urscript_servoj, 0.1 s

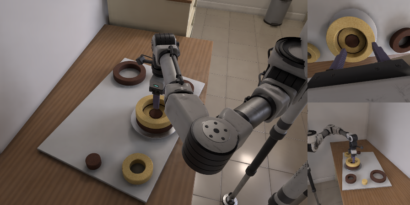R joints -68 96 86 131 -98 -89 -64, 599 11 113, 0 0 -100, 0 -100 0, 71. Torso joints 654. Base. Camera 432 614 732, 21 -67 -72, -94 -33 3
servoj([-1.1818, 1.6793, 1.4923, 2.2907, -1.7034, -1.5589, -1.1121])
rq_move(90)
set_torso([0.654])
set_base([0.000, 0.000, 0.0000])

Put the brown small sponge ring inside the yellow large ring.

servoj([-1.0721, 1.7083, 1.4718, 2.3237, -1.7383, -1.5492, -1.2563])
rq_move(182)
set_torso([0.652])
